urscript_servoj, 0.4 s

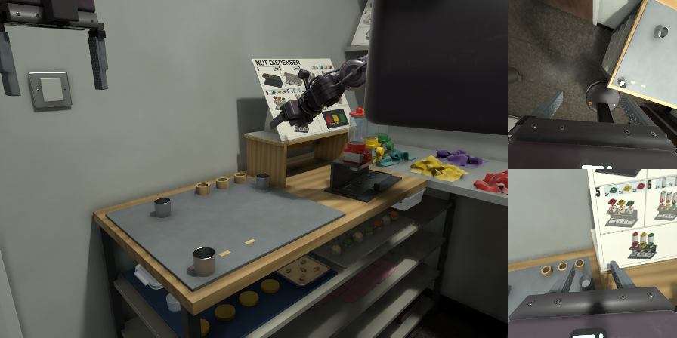R joints 62 89 -93 111 -3 -40 103, 552 -473 231, 80 -31 -52, -37 -93 -1, 66. L joints 127 34 -119 91 -84 30 141, 520 202 387, 0 0 -100, 0 -100 0, 110. Torso joints 870. Base. Camera 21 451 411, 55 -78 -30, -82 -57 -1
servoj([1.0808, 1.5564, -1.6163, 1.9447, -0.0470, -0.7043, 1.7982]) # right
rq_move(101) # right
servoj([2.2210, 0.5964, -2.0710, 1.5908, -1.4602, 0.5202, 2.4596]) # left
rq_move(0) # left
set_torso([0.870])
set_base([0.000, 0.000, 0.0000])

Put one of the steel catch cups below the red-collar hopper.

servoj([1.0029, 1.2147, -1.7400, 1.6681, 0.2463, -0.8607, 1.7457]) # right
servoj([2.2231, 0.5979, -2.0688, 1.5962, -1.4617, 0.5201, 2.4635]) # left
set_base([0.000, 0.000, -0.0001])
